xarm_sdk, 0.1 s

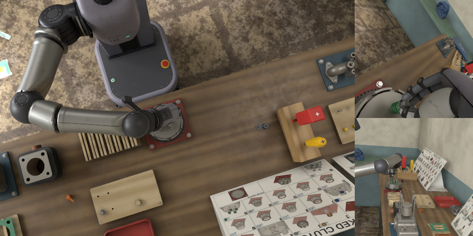R 418 73 120, 0 -1 -100, -13 99 -1, 6, tips 13 30 104, 20 47 105, 5 50 106, -8 34 50. Base. Camera 548 61 1122, -11 3 -99, 31 95 0
arm.set_servo_cartesian([418.2, 73.3, 119.7, -179.2, 0.0, -172.3])
arm.set_gripper_position(64)
arm.move_thumb(12.8, 29.8, 103.8)
arm.move_index(20.2, 46.6, 105.0)
arm.move_middle(4.8, 50.1, 105.8)
arm.move_ring(-8.2, 34.2, 49.8)
base.move(0.0, 0.0, 0.0)

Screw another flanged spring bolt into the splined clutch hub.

arm.set_servo_cartesian([417.6, 73.1, 119.4, -179.7, 0.0, -204.8])
arm.set_gripper_position(0)
arm.move_thumb(13.7, 41.2, 100.2)
arm.move_index(18.9, 41.3, 103.2)
arm.move_middle(4.5, 41.1, 101.6)
arm.move_ring(-8.2, 35.2, 47.8)
base.move(0.0, 0.1, 0.0)
